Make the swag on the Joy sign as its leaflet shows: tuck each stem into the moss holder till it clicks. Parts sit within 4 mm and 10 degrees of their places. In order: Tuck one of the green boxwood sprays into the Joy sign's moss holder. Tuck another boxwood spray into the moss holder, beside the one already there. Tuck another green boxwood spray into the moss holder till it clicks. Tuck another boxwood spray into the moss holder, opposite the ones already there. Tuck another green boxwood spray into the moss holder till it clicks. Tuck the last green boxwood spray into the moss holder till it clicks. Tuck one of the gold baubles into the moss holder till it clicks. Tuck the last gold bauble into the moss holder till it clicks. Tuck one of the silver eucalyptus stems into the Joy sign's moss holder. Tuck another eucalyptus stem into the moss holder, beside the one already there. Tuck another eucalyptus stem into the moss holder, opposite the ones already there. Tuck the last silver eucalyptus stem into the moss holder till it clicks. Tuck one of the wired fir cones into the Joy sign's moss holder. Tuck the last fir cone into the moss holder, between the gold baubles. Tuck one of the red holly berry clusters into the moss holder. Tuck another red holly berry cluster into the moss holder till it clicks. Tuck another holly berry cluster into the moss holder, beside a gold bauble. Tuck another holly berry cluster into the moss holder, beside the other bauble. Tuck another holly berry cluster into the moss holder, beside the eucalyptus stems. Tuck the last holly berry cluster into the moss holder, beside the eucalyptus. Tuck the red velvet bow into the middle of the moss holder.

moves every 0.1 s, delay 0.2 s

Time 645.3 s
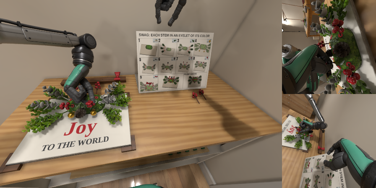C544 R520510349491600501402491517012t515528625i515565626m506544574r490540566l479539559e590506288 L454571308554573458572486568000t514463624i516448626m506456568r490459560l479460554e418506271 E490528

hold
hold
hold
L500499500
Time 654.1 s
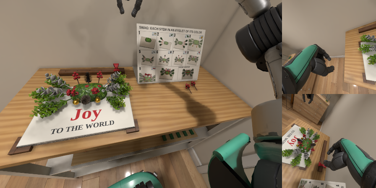C546 R487510351491600499401491491012t515528625i515565626m506544574r490540566l479539559e570505311 L395527267494600506571509430010t515471625i516435626m506457574r490460566l478461560e384520178 E474532

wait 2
R502499499
R509498497
R518497494
R530497490499500500500
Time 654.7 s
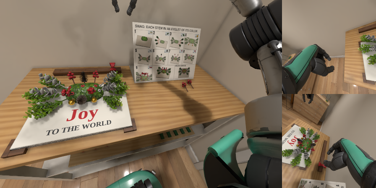C546 R487509350491600499401491490012t515528625i515565626m506544574r490540566l479539559e571505311 L395527266494600506572509431010t515471625i516435626m506457574r490460566l478461560e384520177 E474532

R539498487
R546500485498499499500
R549502484497499499500
R551508487497499499500e536512484
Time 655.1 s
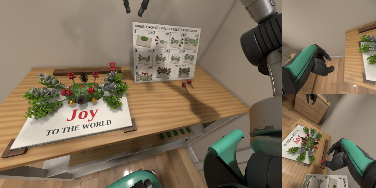C546 R503509346492600498401492490012t515528625i515565626m506544574r490540566l479539559e583509308 L394527266494600506572509431010t515471625i516435626m506457574r490460566l478461560e384520177 E474532

R551513490497499499500e534514483
R550519494497498499500e532516481
R548525498497498498500
R546528501497499498500
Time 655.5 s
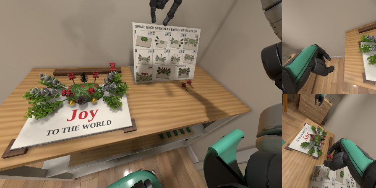C546 R524514341493600495401492489012t515528625i515565626m506544574r490540566l479539559e598515301 L395527266494600506572509431010t515471625i516435626m506457574r490460566l478461560e384520177 E474532

R544531503497499498500
R542534504
R541535506498499499500
R540535509497499498500
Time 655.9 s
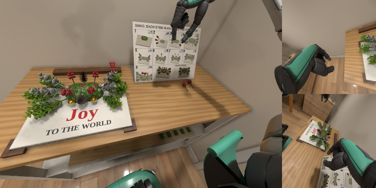C546 R541525342495599491401494488012t515528625i515565626m506544574r490540566l479539559e608522293 L395526266494600506571509431010t515471625i516435626m506457574r490460566l478461560e384520177 E474532

R539535511497499498500
R538536513498499498500
R538536514498499498500
R537535517498499498500
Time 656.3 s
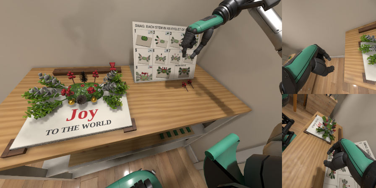C546 R557539346497599488401495487012t515528625i515565626m506544574r490540566l479539559e612527288 L395526266494600506572509431010t515471625i516435626m506457574r490460566l478461560e384520177 E474532

R536535519498499498500
R535535522498499498500
R534534524e489499515
R532534525499499498500e483498520
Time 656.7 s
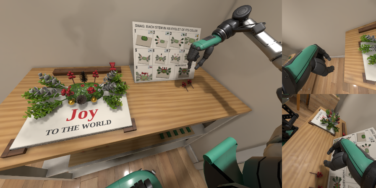C546 R575556354499599484401496485012t515528625i515565626m506544574r490540566l479539559e611528290 L395526266494600506572509431010t515471625i516435626m506457574r490460566l478461560e384520177 E474532

R531533524499499498500
R526533520
R521530516
R512525508
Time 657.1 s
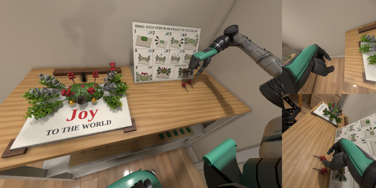C546 R587571364500598481401497484012t515528625i515565626m506544574r490540566l479539559e602529299 L394527266494600506572509431010t515471625i516435626m506457574r490460566l478461560e384520177 E474532

R505518502
R501509500
hold
hold
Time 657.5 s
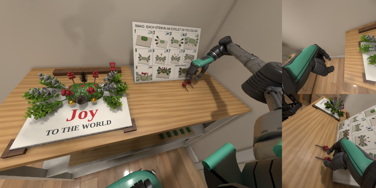C546 R590579366500598481401497484012t515528625i515565626m506544574r490540566l479539559e599532302 L394527266494600506572509431010t515471625i516435626m506457574r490460566l478461560e384520177 E474532

hold
R500500500
hold
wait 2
R500507498
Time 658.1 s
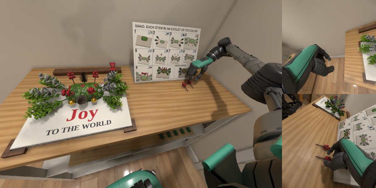C546 R590579366500598482401497484012t515528625i515565626m506544574r490540566l479539559e599532302 L395527266494600506572509431010t515471625i516435626m506457574r490460566l478461560e384520177 E474532

R500514497501500500500
R500516497
R500513498501500500500
R500510498
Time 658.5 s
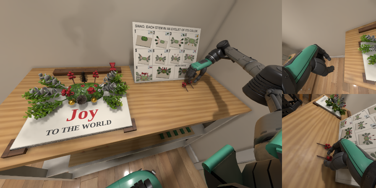C546 R590584365500598483401497484012t515528625i515565626m506544574r490540566l479539559e601533301 L395527266494600506572509431010t515471625i516435626m506457574r490460566l478461560e384520177 E474532

R500507499
hold
R500503500
Rt500501500
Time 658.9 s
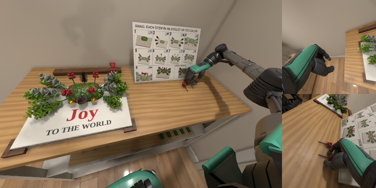C546 R590586365500599483401498484012t515528624i515565626m506544574r490540566l479539559e601534300 L394527266494600506572509431010t515471625i516435626m506457574r490460566l478461560e384520177 E474532

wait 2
R500501500
R500500500t500503500i500497500
Rt500505500i500495500
R500500499t500506500i500494500
Rt500506500i501494500
Rt500505500i501494500
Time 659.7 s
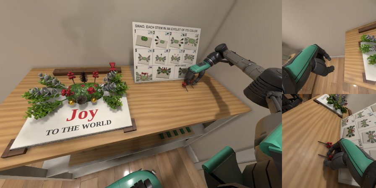C546 R590586365500599483401498484006t515532625i515561626m506544574r490540566l479539559e602534300 L395527266494600506572509431010t515471625i516435626m506457574r490460566l478461560e384520177 E474532

Rt500505500i501494500
Rt500506500i501494500
Rt499506499i500495499
Rt500502499i500497499
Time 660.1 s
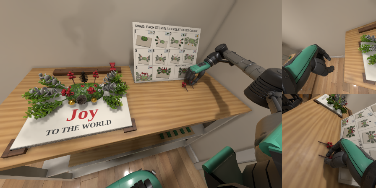C546 R590586365500599483401498484000t515537625i516555626m506544574r490540566l479539559e602534300 L395527266494600506572509431010t515471625i516435626m506457574r490460566l478461560e384520177 E474532

R500500500t500503499i500496499m500500499r500500499l500500499
Rm500500498
Rr500500498
Rl501500499
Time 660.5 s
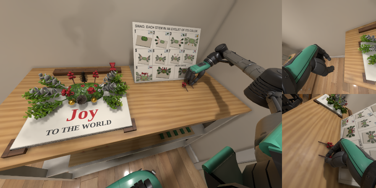C546 R590586365500599483401498484000t515538625i516554626m506544573r490540565l478539559e602534300 L395527266494600506572509431010t515471625i516435626m506457574r490460566l478461560e384520177 E474532

Rt501505498i501496498m500500499
Rt501506498i501495498m500500498r500501498l501500498
R500499500m500500497
R500496500m500500497r500501498l500500498
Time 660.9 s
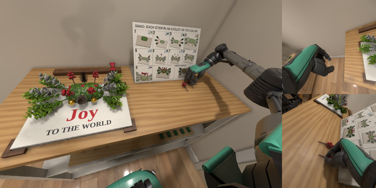C546 R590586365500599483401498484000t515538625i517553626m506544571r490540563l479540557e602534300 L395527266494600506572509431010t515471625i516435626m506457574r490460566l478461560e384520177 E474532

R500491500r500500498
R500485500l500501499
R500480500
R500480499
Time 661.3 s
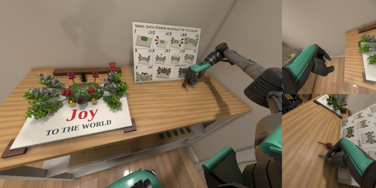C546 R590584365500599483401498484000t515538625i517553626m506544569r490541561l479540556e602533300 L395527266494600506572509431010t515471625i516435626m506457574r490460566l478461560e384520177 E474532

R500484499
R500490500
hold
hold
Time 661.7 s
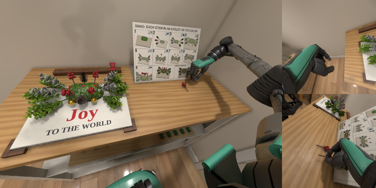C546 R590577365500599483401498484000t515538625i517553626m506544569r490541561l479540555e602531300 L395527266494600506572509431010t515471625i516435626m506457574r490460566l478461560e384520177 E474532

hold
hold
R492493497
R483485495501502501500
R474477492504506501500
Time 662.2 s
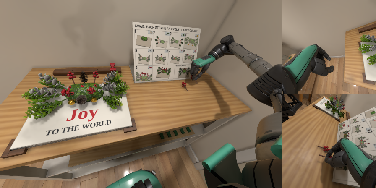C546 R589575365501599483401498484000t515538625i517553626m506544569r490541561l479540555e602531299 L395527266494600506572509431010t515471625i516435626m506457574r490460566l478461560e384520177 E474532

R467473489506510502500
R464472488508513502500
R463472488510515502500
R463474487511517502500
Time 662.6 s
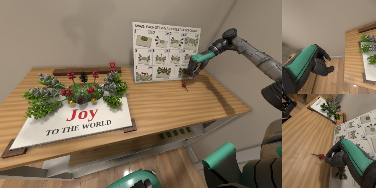C546 R577565361498600491400498497000t515538625i517553626m506544569r490541561l479540555e612530289 L394527266494600506572509431010t515471625i516435626m506457574r490460566l478461560e384520177 E474532

R462476487511517501500
R461478486511517500500
R459480486511517500500
R458483486511517499500e506503489
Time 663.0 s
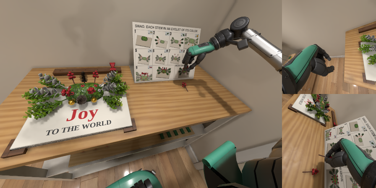C546 R561555356498600508402497520000t515538625i517553626m506544569r490541561l479540555e619530278 L394527266494600506572509431010t515471625i516435626m506457574r490460566l478461560e384520177 E474532

R456486486511517498500e502502497
R455490486510517497500e499499505
R455491486510516497500e494496513
R455495485510516496500e488494522
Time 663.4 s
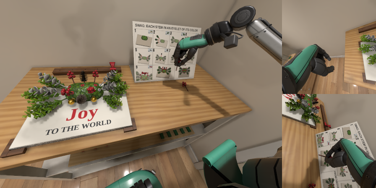C546 R545549351504597522409495540000t515538625i517553626m506544569r490541561l479540555e620530276 L395526266494600506571509431010t515471625i516435626m506457574r490460566l478461560e384519177 E474532

R454498486509517495500e481492532
R453499486509517494500e472489542
R453501486509517493500e461486548
R454502487509517493500e452483549
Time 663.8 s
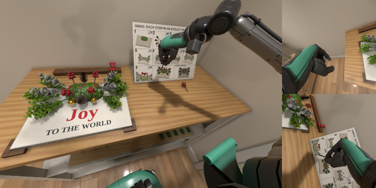C546 R525548345519592534422493562000t515538625i517553626m506544569r490541561l479540555e612527289 L394527266494600506572509431010t515471625i516435626m506457574r490460566l478461560e384520177 E474532

R454503487508517492500
R454504487508517491500
R453505487508517491500
R453506487507517491500e418481526
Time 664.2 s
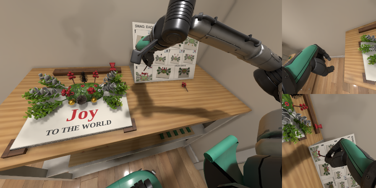C546 R509549340535586538436492577000t515538625i517553626m506544569r490541561l479540555e588520308 L395527266494600506572509431010t515471625i516435626m506457574r490460566l478461560e384520177 E474532

R454508487506517490500e417470512
R455508487506517490500e418465500
R454509488505517490500e418466487
R452511488504516490500e415472476
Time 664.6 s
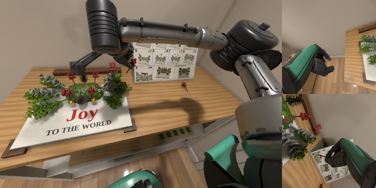C546 R490552335555576534456491589000t515538625i517553626m506544569r490541561l479540555e553510314 L394527266494600506572509431010t515471625i516435626m506457574r490460566l478461560e384520177 E474532

R451512487504514492500e419482469
R455516487503509495500e434497471
R462516489502504497500
R476517493
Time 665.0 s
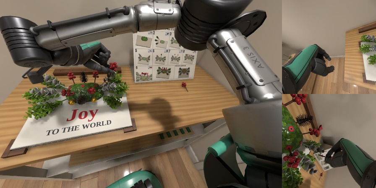C546 R471556329572565524476490597000t515538625i517553626m506544569r490541561l479540555e521502303 L395527266494600506572509431010t515471625i516435626m506457574r490460566l478461560e384520177 E474532

R488516496500500500500
R496510499
hold
hold
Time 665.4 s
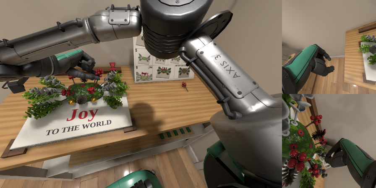C546 R462563326574564523478490597000t515538625i517553626m506544569r490541561l479540555e512507300 L395527266494600506572509431010t515471625i516435626m506457574r490460566l478461560e384520177 E474532

hold
hold
R500501500497499503500e505505506
R500503500496498506500
R500505500497499505500e508509509
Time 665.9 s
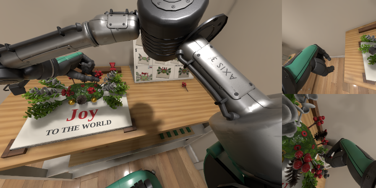C546 R462563327573564523478490597000t515538625i517553626m506544569r490541561l479540555e513508301 L395527266494600506572509431010t515471625i516435626m506457574r490460566l478461560e384520177 E474532

R499504499e501510505
R499503500499500500500
R499500500
hold
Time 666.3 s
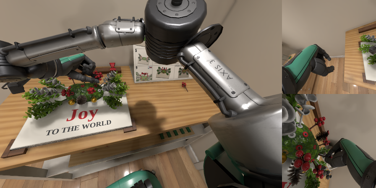C546 R461565326569569521477493597000t515538624i517553626m506544569r490541561l479540555e515511303 L395527266494600506572509431010t515471625i516435626m506457574r490460566l478461560e384520177 E474532

hold
hold
hold
R500501500
